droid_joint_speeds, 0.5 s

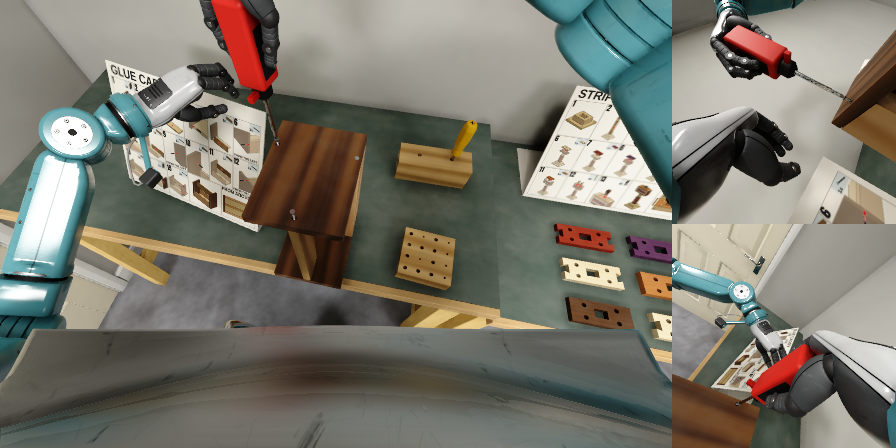R joints 94 5 -71 80 81 -73 12, 463 110 1250, -1 0 -100, 44 90 0, 35, tips 13 19 124, 19 68 125, 5 69 125. L joints 16 32 -5 104 88 -42 -63, 533 196 1121, 63 -42 -65, -32 62 -72, 21, tips 15 -29 124, 21 -64 126, 4 -65 125. Torso joints 439. Base. Head 0 62. Camera 94 0 1476, 47 0 -88, 0 -100 0

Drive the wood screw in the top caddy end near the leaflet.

[0.00, 0.00, 0.00, 0.00, 0.00, 0.00, 0.00, 0.79, 0.003, 0.000, 0.000, 0.000, 0.000, 0.000, 0.000, 0.000, 0.000, 0.00, 0.00, 0.00, 0.00, 0.00, 0.00, 0.00, 0.78, 0.000, 0.000, 0.000, 0.000, 0.000, 0.000, 0.000, 0.000, 0.000, 0.000, 0.000, 0.000, 0.000, 0.00, 0.00]
